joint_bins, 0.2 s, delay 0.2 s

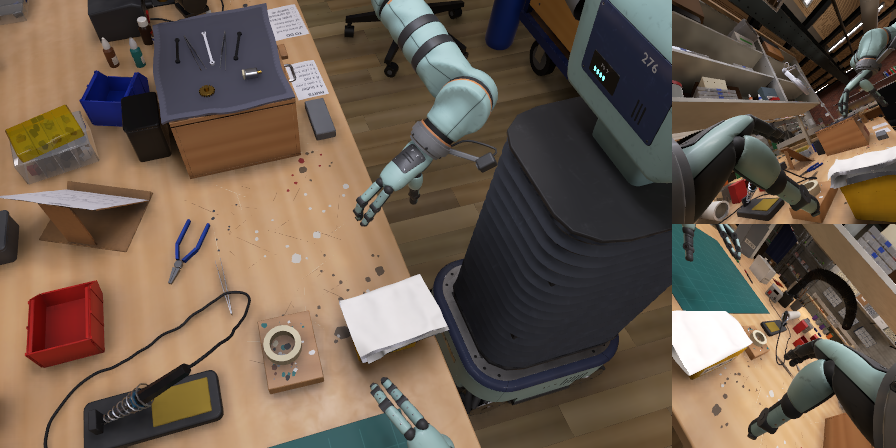R joints 93 37 -87 119 64 -95 126, 463 22 927, 17 4 -99, 95 25 17, 81, tips 13 -10 103, 18 89 104, 3 90 105. L joints 51 68 -65 60 -12 83 57, 542 315 910, 11 -82 -56, -48 45 -75, 81, tips 13 11 103, 18 -85 105, 3 -89 106. Torso joints 226. Camera 669 472 1602, -14 -55 -83, -96 27 -1

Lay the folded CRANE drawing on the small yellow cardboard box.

done
